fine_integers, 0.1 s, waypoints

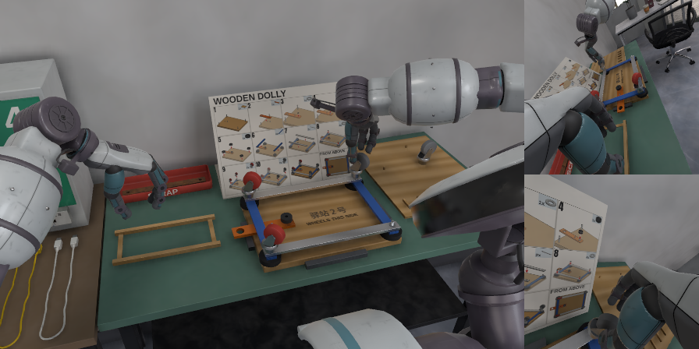R 831 -158 142, 4 -5 -100, 64 -76 6, 47, tips 21 24 153, 29 92 154, 5 91 154. L 657 433 214, 0 0 -100, -34 94 0, 42, tips 21 -27 153, 29 -90 155, 5 -89 155. Base. Camera -89 341 771, 80 -19 -57, -25 -97 -3
83098,-15818,14176,28974,10600,331,4676,2139,2430,15298,2930,9176,15437,528,9115,15412,65739,43271,21357,5401,-30947,66,4242,2130,-2663,15317,2950,-8957,15501,545,-8934,15457,0,0,0

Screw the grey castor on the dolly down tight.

83098,-15812,14223,28967,10598,273,5950,2144,1849,15301,2994,9698,15434,529,9778,15410,65789,43197,21324,5292,-30995,-45,4207,2113,-2703,15317,2947,-8933,15429,549,-8966,15455,58,-31,3
